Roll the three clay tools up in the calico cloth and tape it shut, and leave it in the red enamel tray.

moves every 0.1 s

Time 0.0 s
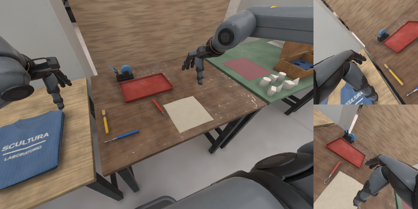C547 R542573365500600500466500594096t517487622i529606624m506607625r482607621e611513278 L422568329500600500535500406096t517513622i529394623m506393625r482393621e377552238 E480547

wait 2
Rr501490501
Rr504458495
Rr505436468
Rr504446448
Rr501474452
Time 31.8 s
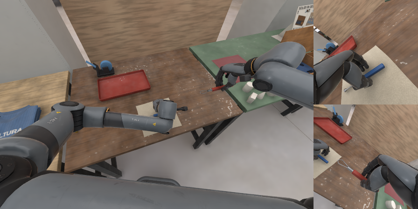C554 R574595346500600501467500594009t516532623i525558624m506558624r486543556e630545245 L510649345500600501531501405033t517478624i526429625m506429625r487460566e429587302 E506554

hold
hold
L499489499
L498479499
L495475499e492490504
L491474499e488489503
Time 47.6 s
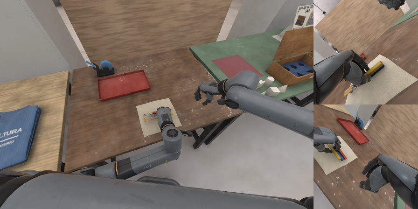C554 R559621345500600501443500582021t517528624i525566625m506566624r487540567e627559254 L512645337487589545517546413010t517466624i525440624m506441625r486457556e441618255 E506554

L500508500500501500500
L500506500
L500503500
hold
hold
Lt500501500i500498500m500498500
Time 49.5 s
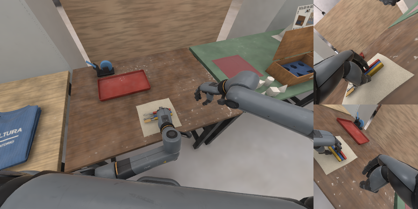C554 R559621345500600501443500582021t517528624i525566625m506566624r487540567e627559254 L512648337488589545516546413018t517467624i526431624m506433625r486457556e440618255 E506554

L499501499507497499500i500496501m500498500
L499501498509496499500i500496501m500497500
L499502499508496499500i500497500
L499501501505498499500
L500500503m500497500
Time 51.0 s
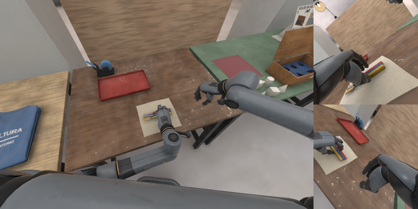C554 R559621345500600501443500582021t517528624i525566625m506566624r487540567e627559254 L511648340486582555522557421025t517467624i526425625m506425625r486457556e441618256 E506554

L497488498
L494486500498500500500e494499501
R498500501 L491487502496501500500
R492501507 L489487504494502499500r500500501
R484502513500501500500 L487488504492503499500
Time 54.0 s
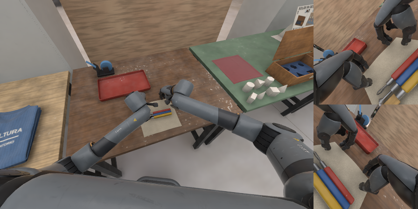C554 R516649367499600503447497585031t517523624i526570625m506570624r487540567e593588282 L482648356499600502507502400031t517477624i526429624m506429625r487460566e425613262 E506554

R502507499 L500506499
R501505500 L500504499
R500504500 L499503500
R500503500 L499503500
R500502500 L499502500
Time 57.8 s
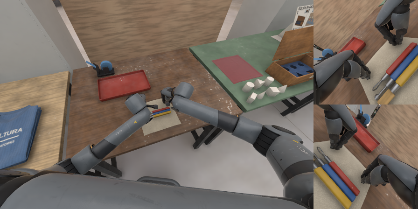C554 R516651366499600503447497585000t516541625i524550625m506548625r487541557e593590281 L482650355500600503507503400000t515460625i524451624m506452625r487459557e425613261 E506554

Rr500501499 Lr500499499
Rr500501499 Lr500499499
L500502501
Rr500501500
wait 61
R501499500 L500499501
R501496500 L500496501
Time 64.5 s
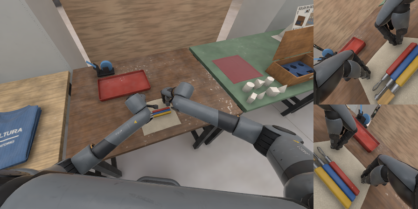C554 R516650366499600503447497585000t516541625i524550625m506548625r486543557e593589281 L482650355500600502507502400000t515459625i524451625m506452625r486457556e425613261 E506554

R500496501 L500496500
R500497500
hold
Rt501502499i500500499m500503499r500499501 Lt501495498i500499500m500499499r500500501
Ri500501500r500498504 Lt501498498i500498500m500497499r500501504
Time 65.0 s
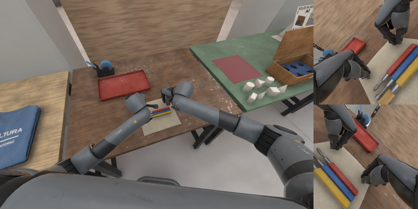C554 R516649366499600503447497585000t516541625i524551625m506550625r486543557e593589281 L482649355500600503507503400000t515459625i524450625m506450625r486457557e425613261 E506554

Rr500498507 Lr500502507
Rt501503499i500498500m500500499r500498507 Lr500502507
Rt501505498i500497498m500498499 Lr500501506
Ri500497498 Lt502494499i500499500m500501500
Lm500502500
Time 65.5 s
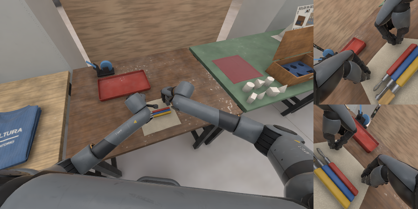C554 R516649366499600503447497585000t517542624i524553625m506551624r487540565e593589281 L482649355500600503507503400000t515461624i524451624m506449624r487460565e425613261 E506554

R501500501500501500500t500500499i500501500m500502500 L499499501t502497499i500495501m500498500
R501500502500502499500t500489501i501509501m500511501r500500501 L499499501500499500500t501508500i501487502m500489501
R502500503499502499500t501485501i502518501m500522501r500500502 L498499501499498500500t502516499i502479501m500475502r500500501
R502500504499502500500t500478500i502519500m500518500 L498499501499497499500t501520499i502477500m500482500
R502500504499503500500i501515499m500515499 L498499501499497499500i502484499m500486499
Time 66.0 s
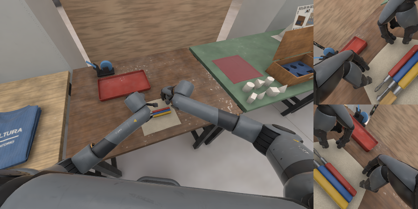C554 R517650367500600502450498587028t517525624i526570625m506570625r487540566e592589281 L481649355500600501510501401029t517476624i525432626m506429625r487460566e426614261 E506554

R501499504499503500500 L498499501499497500500i501490499
R501498503499503500500m500504500 L498499501499497500500i500496499
R501499503499503499500 L498500501499497500500
R501502502 L499501501
R501504501 L500503501
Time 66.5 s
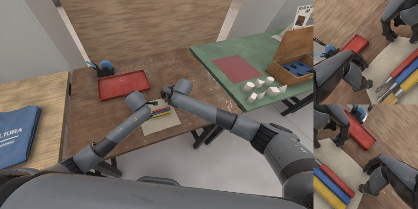C554 R518650368501600500454500589040t516518623i526575624m506575624r487540566e591589282 L480649356500600500515500401040t517481623i526425625m506425624r487460566e427614262 E506554

R501504500 L500504500
R500503500 L500503500
R500503499 L500503501
R500503499 L500503501
R500503499 L500502500
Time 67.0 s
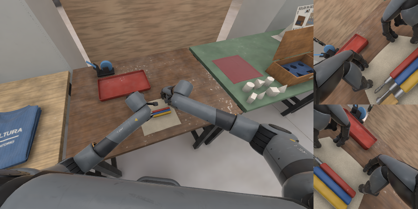C554 R518651369501600500454500589040t516518623i526575624m506575624r487540566e591590282 L480650356500600500514500401040t517481623i526425624m506425624r487460566e427614262 E506554

hold
hold
R500503499t500502500m500499500 L500502499t500499500m500501500
R500503498t501504500 Lt500497500i500501500
Rt501510499i500497500m500496499r500500498 L501502499t500492500i500503500m500503500r500500499
Rt501515497i499493499m500494498r500500497 Lt500499500i500500501m500500501r500500501
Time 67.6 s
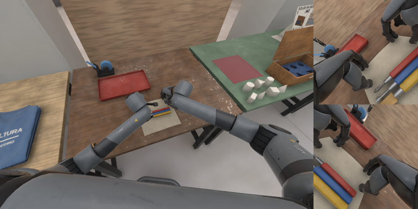C554 R518651368501600501454500589037t517522623i526575624m506574624r487540566e591590282 L480651356500600500514500401036t517479623i526426624m506426624r487460566e427614262 E506554

Rt501515497i499492499m500493498 Lt500495500i500503500m500503500r500500499
Rt501509498m500495499r500500497 Lt501490498i499506499m500506499r500500497
Rt500501500m500498500r500500497 Lt501491499m500505499r500500497
Rt500497501m500500501 Lt500505500i500499500m500499500r500500501
Rt499495502i500501501r500500497 Lt499509501
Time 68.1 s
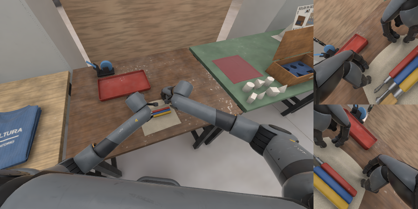C554 R518651368501600501454500589018t518534621i525568623m506568623r487540561e591590282 L481651356500600500514500401023t518470622i526431624m506431624r487460564e427614262 E506554

R501502499t500495502m500501501 Lt499506501i500498501m500499501
R501502499t500494502m500501501r500500501 L500502499t500502501i500498501m500499501
Rt500494501i500502501m500502501r500500505 L500502499t500495500i500501500m500502500
Rt499494501r500500506 Lt501490499i500504500m500504499r500500497
Rr500500505 Li500504499m500505499
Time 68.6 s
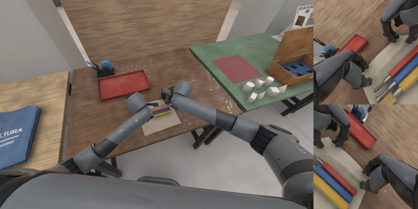C554 R518651368501600501454500589026t517526623i525568624m506570624r487540564e591590282 L481650356500600500514500401027t517474623i526430624m506431624r487459566e427614262 E506554

Rt499496500 Lt500495499
Rt500496500i500502500 Li500502500r500500497
Ri500503500 Lt500502500
Lt500503501i500500501m500499501r500499498
L499502500
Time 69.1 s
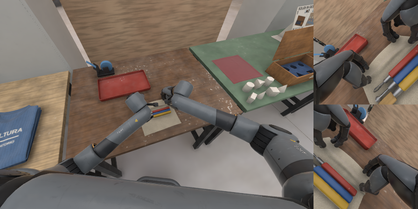C554 R518651368501600500454500589031t517522623i526570624m506570624r487540566e591590282 L481650356501600500514500401021t517471623i525433624m506433624r487459561e427614262 E506554

Ri500502501 Lr500500501
Rt500501500 Lm500501500r500501502
R500503499500500500500t500506499i500499500m500498500r500500499
R500503499501500501500t501512498i500496499m500495499r500500497 L499502499501500500500t500501500m500501500r500500503
Rt501516496i499493498m500493498 Lt500502500m500499500r500500503e495500499
R500502499t501513497m500494498r500500497 Lr500500503
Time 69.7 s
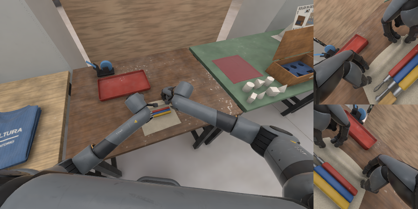C554 R518651368500600502454498589014t517534621i525565623m506565623r487540564e591590281 L480650355501600502514502401022t517471623i525433625m506434624r487460565e426614261 E506554

Rt501509498i500495499m500495499r500500497 L499502500500500501500t499503500r500500502
Rt500503500r500500497 Lt499503501
Rt500499501m500499500r500500497 Lt499503501
Rt499496502i500500501m500500501r500500497 Lt499503501
R501501500t499495502m500501501 L500502500
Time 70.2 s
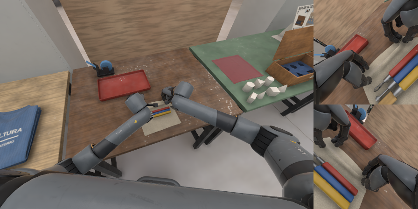C554 R518651368500600502454498589008t517537621i525562623m506562623r487540559e591591281 L480650355500600502514502401023t517472623i525433625m506433624r487460566e426614261 E506554

Ri500501501r500501499 Lt499502500i500501500m500501500
Ri500500501m500500501r500502500 L500503499t500499500
Rt500497501 Lt500493498i500504499m500503499r500500499
Rt500497501i500501501r500500502 L500503499t501487497i499507498m500505498r500500497
Lt501485496i499508498m500506498
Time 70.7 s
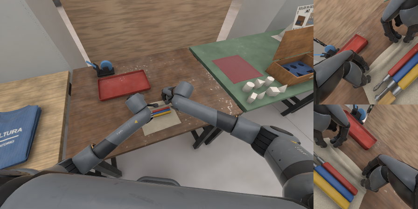C554 R518651368500600502454498589011t517534622i525562624m506562624r487541560e592591281 L481650355500600502514502401011t517464622i525437623m506437623r487459565e426614261 E506554

Rt500498501r500499503 L500502500r500500497
Rr500499503 Lt500495499m500503500r500500497
Lt500501501i500501500
Rr500500502 Lt500505502i500499501m500499501r500500497
Rr500500502 Lt500506502r500500497
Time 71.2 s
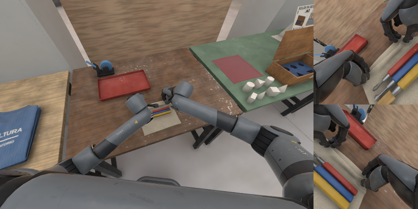C554 R518651368500600502454498589011t517534623i525562624m506562624r487540563e592590281 L481651355500600502514502401003t518460621i525441623m506440623r487459561e426614261 E506554

Rt500499500i500499500 Lt500504502i500500501m500499501
R501503499t500503499i500498499m500498499 L500501499t500499500i500501500m500501500r500499498
R501502498t500506498i500496499m500496499r500500497 Lm500502500
Rt501507498i500496499m500496499 L500501499r500499499
R500502500t501506498i500496499m500496499 Lt499500500r500499499
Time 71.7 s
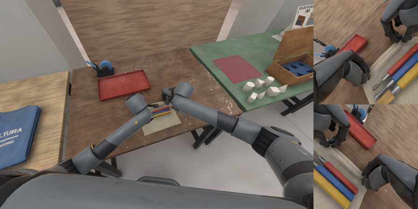C554 R518651367500600501454498589002t517540621i525559623m506558623r487540562e592591280 L481650354500600502514502401003t518460621i525441623m506441623r487458558e426614261 E506554

Rr500500497 Lt499502501i500500501m500500501r500499500
Rt500501500i500499500m500499500 Li500499501m500499501r500500501
Rt500499501m500501500r500500497 Lt500503501r500501502
Rt500498502i500500501m500501501r500501498 Lr500501503
Rt500497502i500501501m500501501 Lr500501503
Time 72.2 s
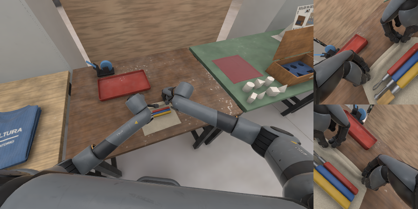C554 R518651367500600502454498589001t518540622i525558624m506557623r487541558e592591280 L481650354500600502514502401006t517463622i525441624m506440624r487459560e426614261 E506554

Rt499497501m500501501r500501500 Lr500500503
Ri500500501r500500502 Lt500502500r500500503
Rm500499500r500500503 Lt500501500
R501502500t500503499i500498499m500498499r500500502 Lt500496499i500502499m500502499
Rt501505499i500498499m500497499r500501499 Lt501490497i500505498m500505498r500500499
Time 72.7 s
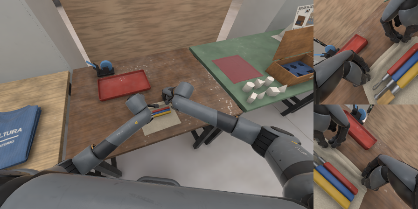C554 R518651367499600502454498589001t517539622i524557624m506557623r487541561e592591280 L481650354500600502514502401004t517462622i525442624m506441624r487459563e426614261 E506554

Rr500501497 Lt501487496i499506498m500506497r500500497
hold
Rr500501498 Lm500502499r500500497
Rt500501500 Lt501497499m500501500r500500497
Rt499500500
